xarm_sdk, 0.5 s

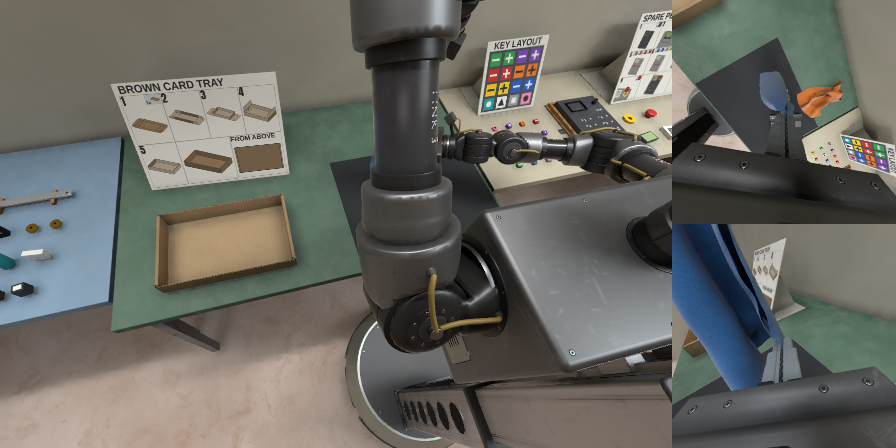R 565 45 926, 43 87 -23, 90 -44 0, 2. L 523 70 1181, 20 0 -98, 77 -62 16, 2. Base. Camera -11 393 1606, 46 -15 -88, -22 -97 4
right.set_servo_cartesian([564.9, 44.7, 925.8, -179.2, -76.6, 63.0])
right.set_gripper_position(13)
left.set_servo_cartesian([523.2, 69.9, 1181.2, 170.8, -7.3, 52.0])
left.set_gripper_position(13)
base.move(0.0, 0.0, 0.0)

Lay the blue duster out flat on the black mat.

right.set_servo_cartesian([538.3, -5.4, 970.5, -182.1, -61.0, 72.2])
right.set_gripper_position(3)
left.set_servo_cartesian([499.2, 91.2, 1176.3, 175.0, -3.6, 43.2])
left.set_gripper_position(18)
